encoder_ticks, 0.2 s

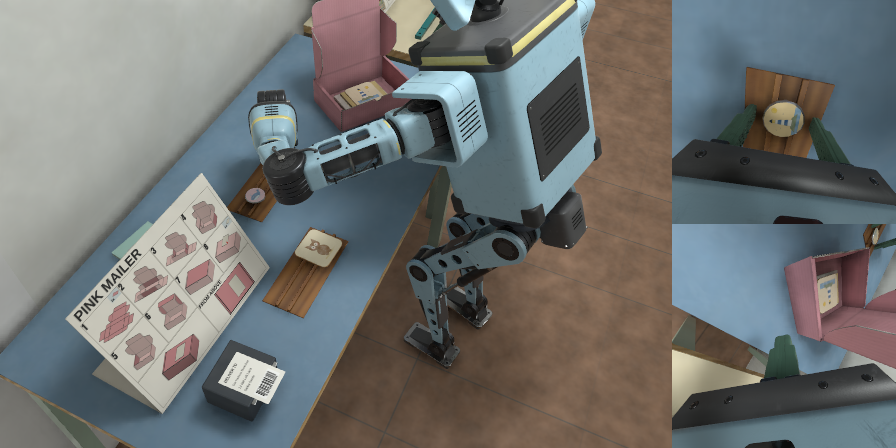R joints 117 85 -103 128 -76 48 -126, 401 -272 924, 21 58 -79, 27 74 62, 0. L joints 90 62 -78 105 -104 83 -33, 471 346 822, 0 0 -100, -97 -25 0, 75. Torso joints 415. Base. Camera -465 1170 2041, 42 -48 -77, -75 -66 0
3377,3016,876,3509,1186,2589,611,0,3074,2753,1164,3245,864,2993,1674,75,415,0,0,2048

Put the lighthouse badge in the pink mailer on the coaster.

3377,3016,876,3509,1187,2589,611,0,3074,2753,1164,3245,864,2993,1674,71,415,0,0,2048
